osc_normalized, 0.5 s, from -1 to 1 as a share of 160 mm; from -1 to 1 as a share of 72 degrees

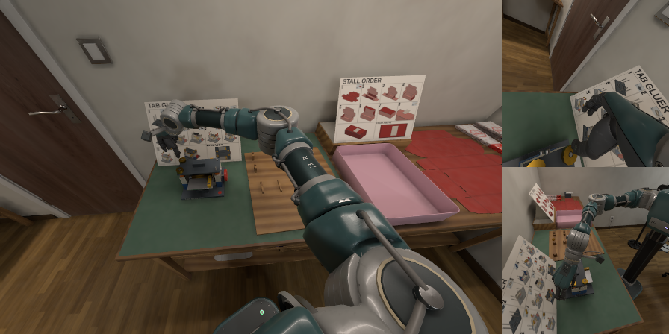R 735 -21 154, 1 0 -100, 91 42 1, 57, tips 16 12 124, 24 84 126, 6 85 126, -10 40 66, -22 39 60. Base. Head -30 47. Camera 125 -41 619, 59 -34 -73, -50 -86 0

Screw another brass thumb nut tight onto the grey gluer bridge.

[-0.249, -0.120, 0.008, 0.000, 0.000, 0.000, -0.25, -0.012, -0.021, 0.002, 0.000, 0.000, 0.000, 0.000, 0.000, 0.000, 0.000, 0.000, 0.000, 0.000, 0.000, 0.000, 0.001, 0.001, -0.001, 0.000, 0.000]
